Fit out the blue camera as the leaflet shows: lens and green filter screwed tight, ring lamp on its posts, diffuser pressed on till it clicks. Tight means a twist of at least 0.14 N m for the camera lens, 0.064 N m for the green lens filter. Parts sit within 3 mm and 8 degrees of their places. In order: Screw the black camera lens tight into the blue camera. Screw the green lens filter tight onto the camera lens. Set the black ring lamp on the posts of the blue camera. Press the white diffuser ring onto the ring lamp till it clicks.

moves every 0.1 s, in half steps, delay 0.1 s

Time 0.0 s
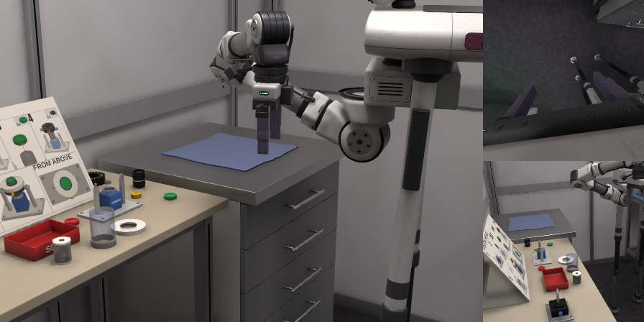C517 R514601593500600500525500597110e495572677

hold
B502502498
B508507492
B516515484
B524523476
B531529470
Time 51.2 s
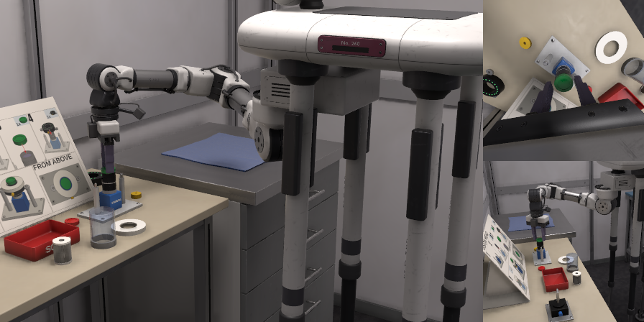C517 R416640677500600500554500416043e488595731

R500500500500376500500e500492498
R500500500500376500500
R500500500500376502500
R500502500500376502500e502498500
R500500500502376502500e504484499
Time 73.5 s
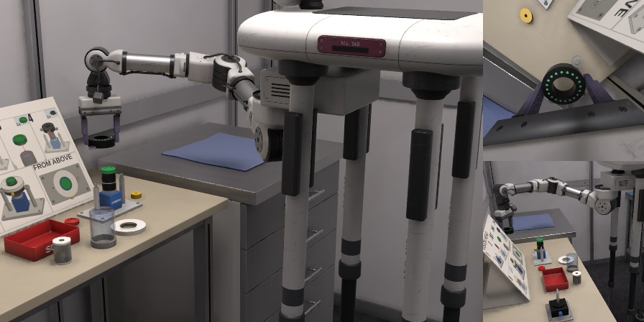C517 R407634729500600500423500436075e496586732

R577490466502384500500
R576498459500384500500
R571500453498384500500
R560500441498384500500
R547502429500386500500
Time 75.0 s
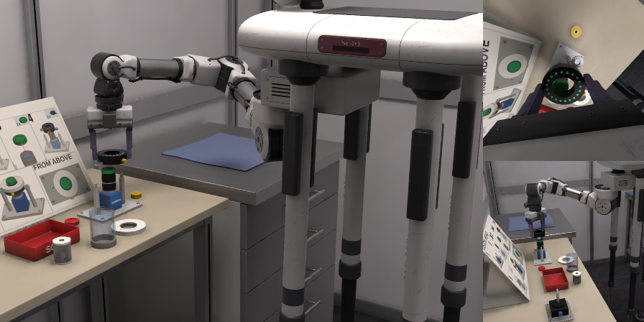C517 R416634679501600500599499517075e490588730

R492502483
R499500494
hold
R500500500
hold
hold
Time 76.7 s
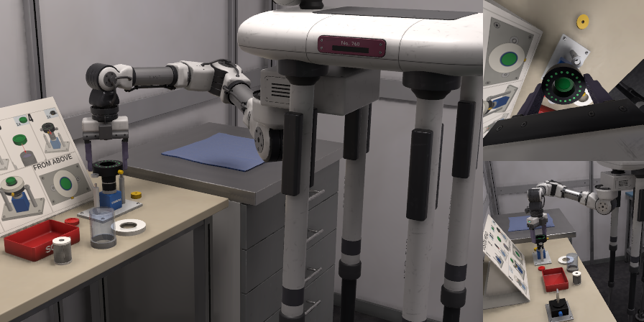C517 R415640677500600500599500517075e489591730

R500512500
R500510500
R500510500
R500510500
R500510500
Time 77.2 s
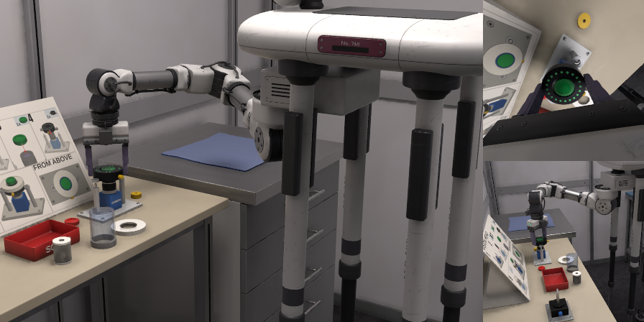C517 R415644677500600500599500517075e489592731

R500510500
R500512500
R500512500
R500512500
R500508500
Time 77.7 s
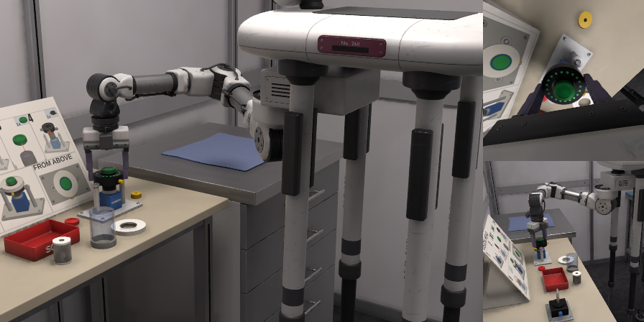C517 R416646677500600500599500517075e489593731

hold
hold
R500502500500500500522
R500500500
hold
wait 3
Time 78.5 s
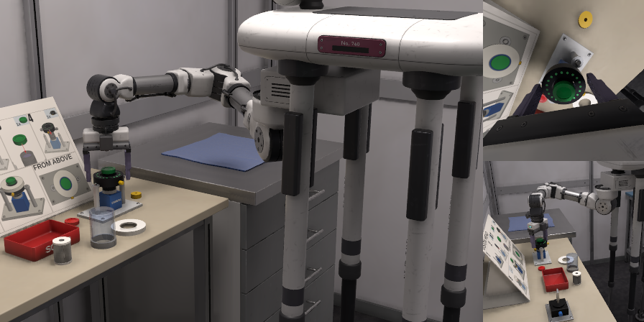C517 R416647677500600500599500517097e489593731

hold
hold
R505480489
R513462473500500500511
R530466441
R546484409
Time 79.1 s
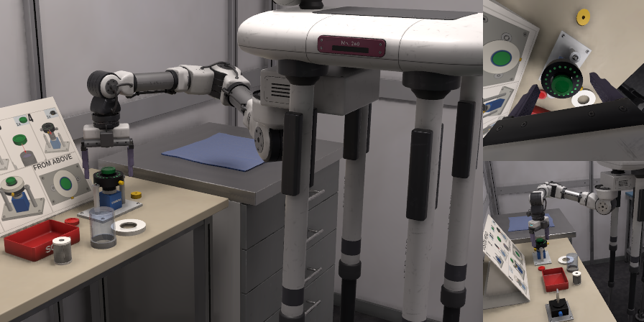C517 R417642673500600500599500517097e488590730

R552502394
R552520396
R543552413
R533580434
R519584462
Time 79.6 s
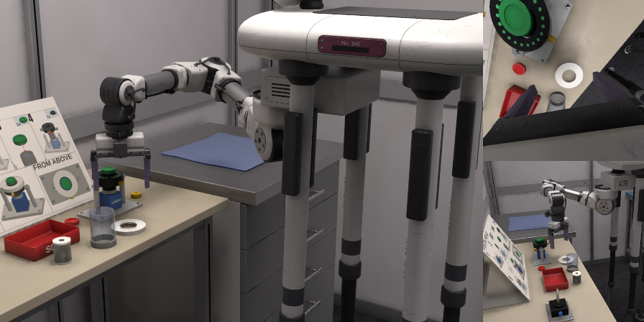C517 R430648649500600501599500517108e478590725

R508570485
R502540498
R500514500
hold
hold
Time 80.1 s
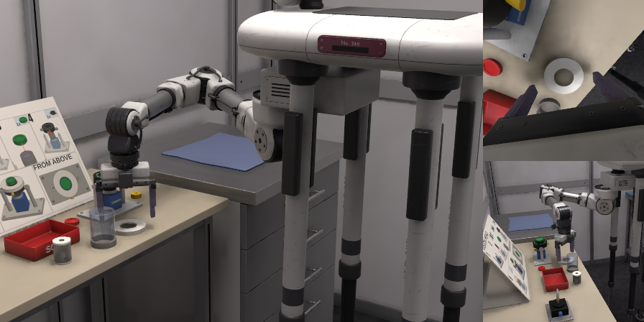C517 R432660645500600500599500517108e476594724

hold
hold
R498500500
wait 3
R502512502500500500494
R502526502
R504534502
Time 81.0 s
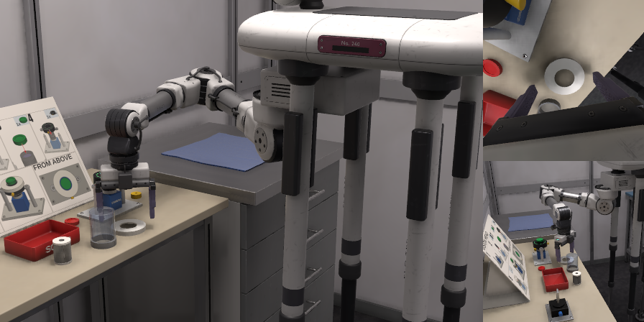C517 R432662645500600500599500517108e476595725

R502530500
R502518500
hold
hold
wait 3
R500500500500500500468
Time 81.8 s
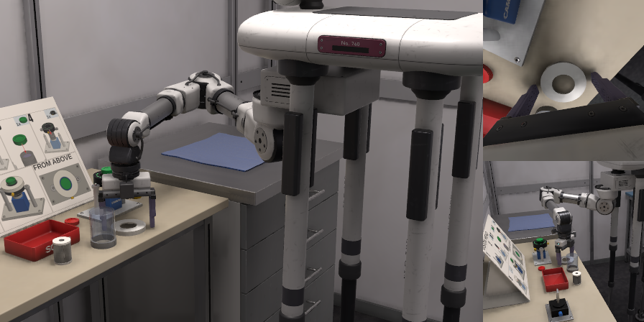C517 R432667646500600500599500517102e476597725

hold
hold
hold
hold
hold
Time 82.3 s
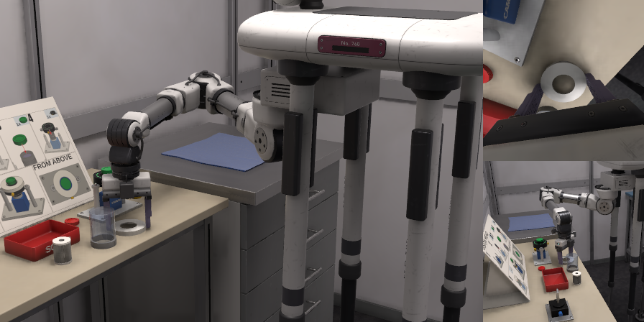C517 R432667646500600500599500517082e476597725

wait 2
R500478500
R500450502
R497420508500502500500
R492402513
R487398527
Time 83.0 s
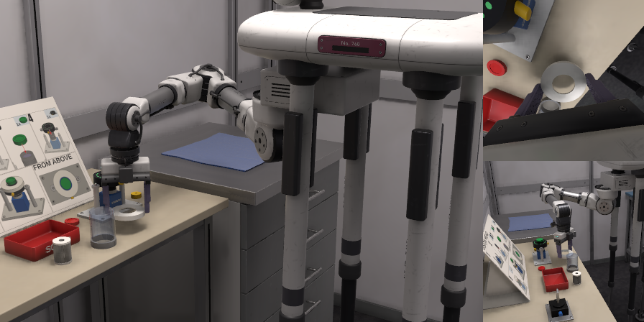C517 R431649648500600500599500516082e479590725

R478404544
R467428566
R457454583500502498500
R452478595
R451494597
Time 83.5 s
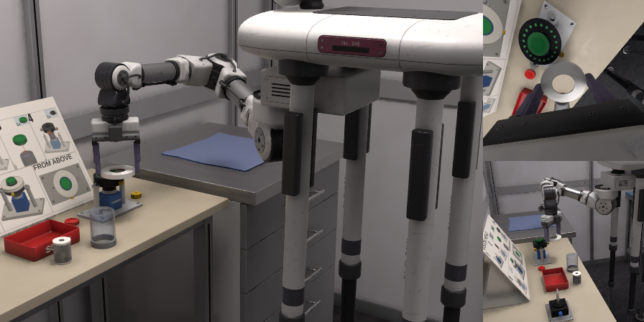C517 R422635665501600499599499515082e486586728

R460504580
R471508557
R484506528
hold
R500500500500500502500
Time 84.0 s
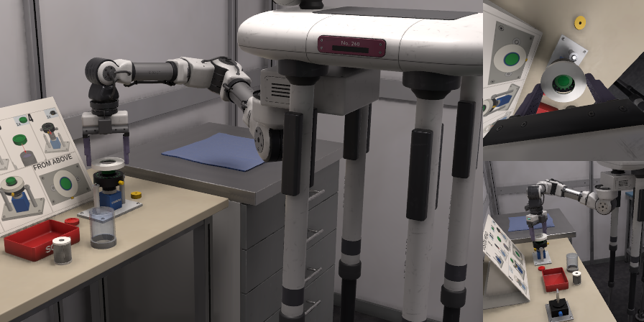C517 R416636677501600500599499515082e489588730

R500500500
hold
R500504500
R500510498500500502500
R500512498
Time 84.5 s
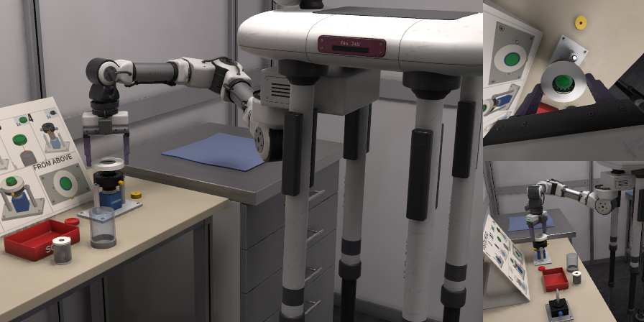C517 R416637677500600500599500515082e489589730

R500512498
R500512500
R500512500
R500512500
R500512500
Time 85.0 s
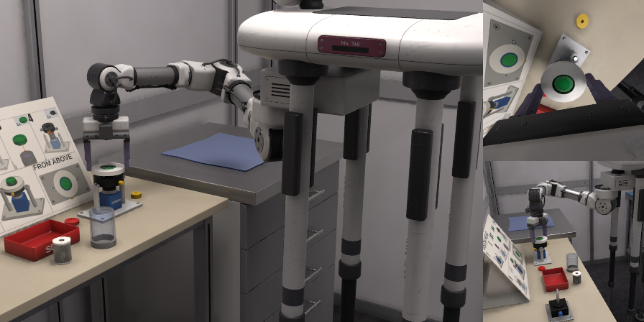C517 R416641677499600499599501515082e489590731

R500512500
R500512500
R500510500
R500510500
R500512500
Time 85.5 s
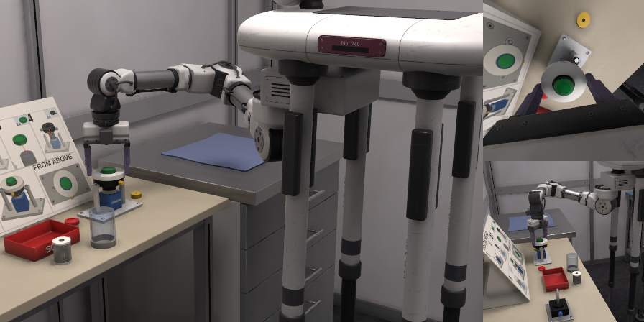C517 R416643677499600500599501515082e489592731

R500512500
R500516500
R500522500
R500526500
R500528502
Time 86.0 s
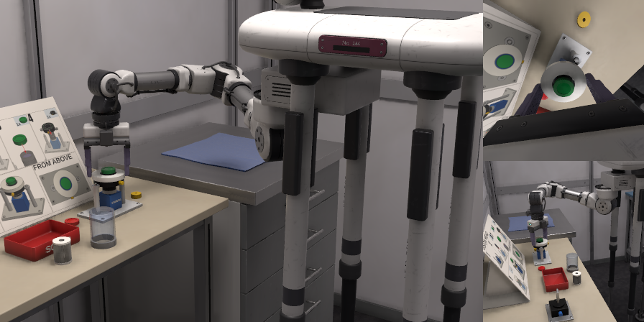C517 R416644677499600500599501515082e489592731

R500528502500502498500
hold
hold
hold
R500510500500500498523
R500502500
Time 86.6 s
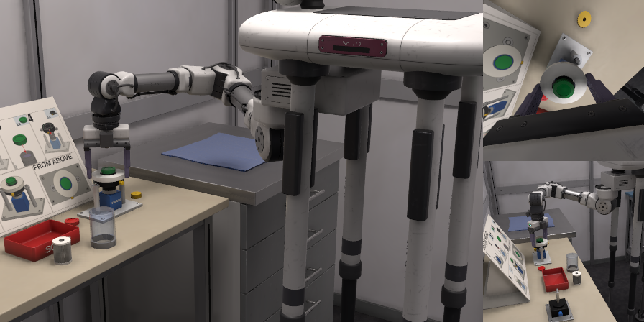C517 R416645677499600500599501515082e489593731

R500500500
hold
hold
hold
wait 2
R500478500500500500505
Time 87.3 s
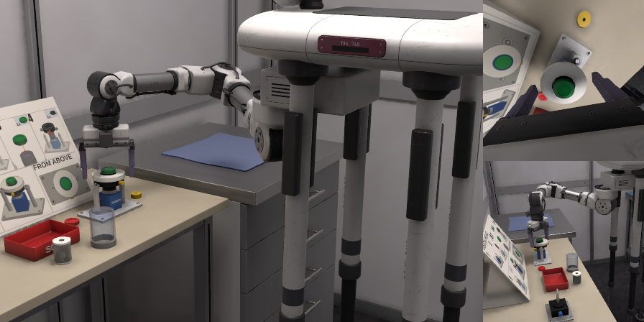C517 R416645677500600500599500515105e489592731

R500454500
R500424500
R500410500
R502416500
R502438500
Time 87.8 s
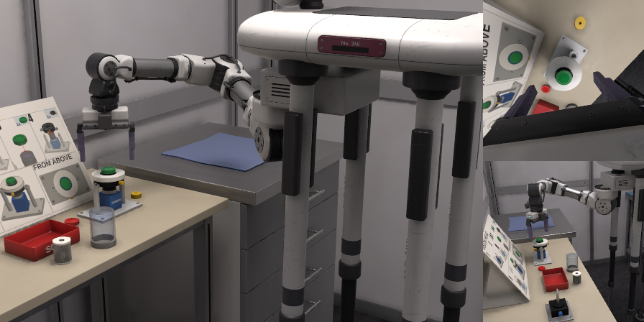C517 R415628677499600500599501515110e489584729

R500468500
R500490498
hold
hold
hold
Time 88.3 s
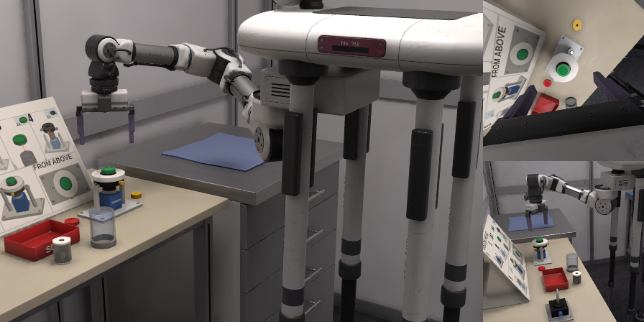C517 R416622677500600500599500515110e489582728

hold
hold
hold
hold
hold
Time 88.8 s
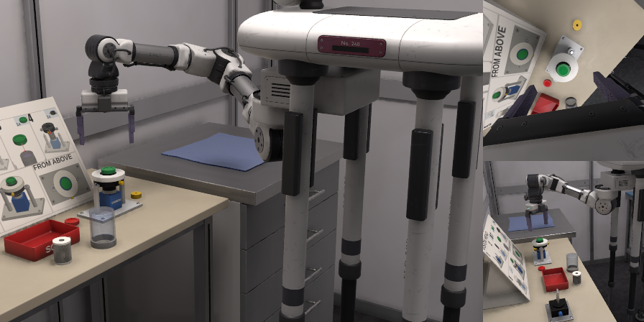C517 R416622677500600500599500515110e489582728

hold
hold
hold
hold
hold
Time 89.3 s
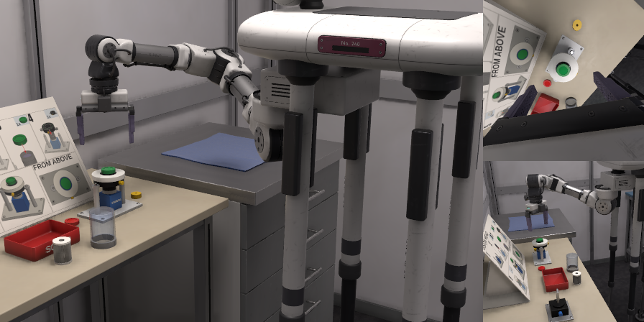C517 R416622677500600500599500515110e489582728

done
